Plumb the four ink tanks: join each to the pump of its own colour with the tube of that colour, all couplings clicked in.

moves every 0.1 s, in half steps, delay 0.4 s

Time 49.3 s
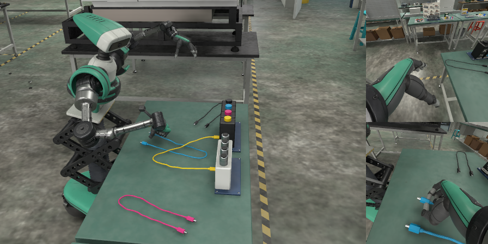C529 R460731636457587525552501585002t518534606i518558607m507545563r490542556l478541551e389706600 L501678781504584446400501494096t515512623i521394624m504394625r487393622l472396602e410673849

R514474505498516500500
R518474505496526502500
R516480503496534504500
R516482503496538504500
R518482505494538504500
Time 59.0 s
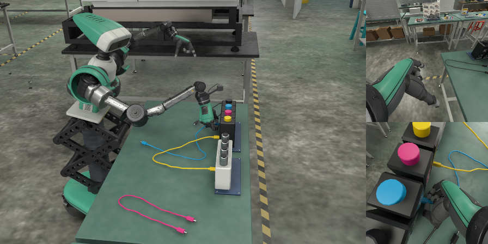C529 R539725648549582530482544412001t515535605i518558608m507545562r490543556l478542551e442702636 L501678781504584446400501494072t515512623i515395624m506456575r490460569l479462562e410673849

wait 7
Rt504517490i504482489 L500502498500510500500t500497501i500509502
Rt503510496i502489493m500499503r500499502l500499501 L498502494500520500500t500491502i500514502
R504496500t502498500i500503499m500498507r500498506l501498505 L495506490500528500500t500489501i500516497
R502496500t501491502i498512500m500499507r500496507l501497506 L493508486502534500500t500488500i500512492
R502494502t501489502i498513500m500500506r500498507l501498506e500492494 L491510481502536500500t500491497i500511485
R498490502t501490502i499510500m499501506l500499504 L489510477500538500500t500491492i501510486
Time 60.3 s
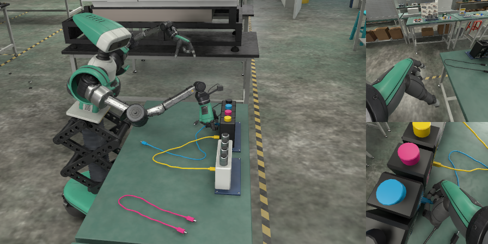C529 R539725648549582530482544412001t515535605i518558608m507545562r490543556l478542551e442702636 L501679781502584446400501498067t515511623i515400625m506457574r490460566l479461559e410673849

R494478500t501496499i500503500r500501503l500500502 L485510475500538500500t500488484i501510491
R492466500t500499499l500500502 L483512475500536500500t500490485i501509497
R486456501i500499500 L482514471502536500500t501489490i501503499
R480450503 L480514469502538500500t500495498i500501499
R462442502 L480514465500538500500t500496499i501506498m500500499r500499499l500500499
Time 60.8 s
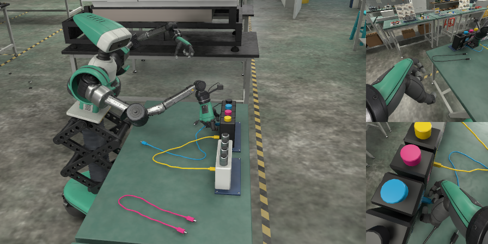C529 R539724648549582531482544412019t517524608i517571607m506544573r490540565l478539558e443701635 L498681776485584449404501529038t516492620i516423609m506457574r490460566l479461559e414674848

R444440499500496500500 L478516465500536500500t500500499i500502500m500499500r500499500l500501500
R436442497496484500500 L478516465502536500500t501496499m500500501
R438448493490472499500e469486448 L478516465502536500500m500500501r500500501l500500501
R444452491488466499500e463470436 L478518465500536500500t500496499i501505499m500500499r500500499l500499499
R447456489488464497500e458460434 L476518463500538500500t500499500i500500501m500500499r500501500l500499500
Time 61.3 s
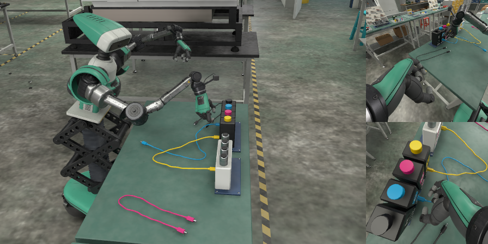C529 R533711648549582531483544412019t517523606i517571607m506544574r490541566l478539560e442699633 L493685768469585457420501560021t516480607i517431607m506457574r490460565l479461559e421675846

R447460487488464497500e451460435 L474518461500538500500i500499500
R447460485488464495500e445456437 L474516461500536498500m500500501r500500501l500500501
R449464485490464495500e443462443 L476518463500536498500
R449466485490464495500e444474453 L480514463500536500500
R451470485490464495500 L482512465502536500500
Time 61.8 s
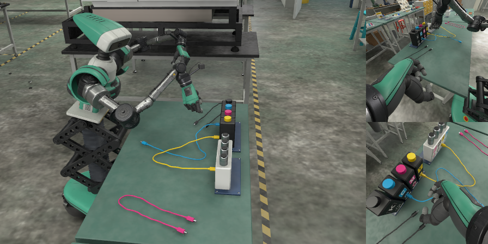C529 R518698647543584535507535407019t517523606i517571607m506544574r490541566l478539560e434694619 L486690759457585471444500583017t517476606i517432608m506456574r490460566l479460559e431677842

R451472483492464494500 L480512469502538498500e540502470
R453472481492464492500 L480510471500538498500
R453474481492464492500 L480508471500536500500
R455476484492464492500 L482510471500536500500
R457478484495464490500 L483510473500536498500
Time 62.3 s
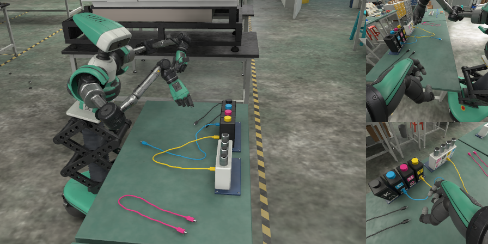C529 R504690643535585539538525411019t517523606i517571607m506544574r490541566l478539560e419686606 L480694750451586487474500597018t517477607i517430607m506456575r490460566l478461560e441680835

R459480484495464490500 L487506479500532498500
R461480484495464490500 L491504485500526500500
R463482486497464490500 L494500492500514500500
R465484486497464490500 L498500498
R467486488497466488500
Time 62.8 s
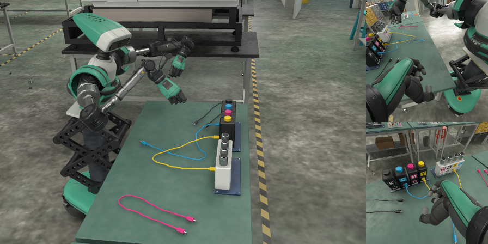C529 R492684639529585543566515427019t517523606i517571607m506544574r490541566l478539560e401684597 L476697744450587504507500600018t517477607i517430607m506456575r490460566l478461560e451681826

R468488490499466488500 L498500500500500500500
R474490491501470490500
R480492491500476492500 L500500500
R490496495500486496500
hold
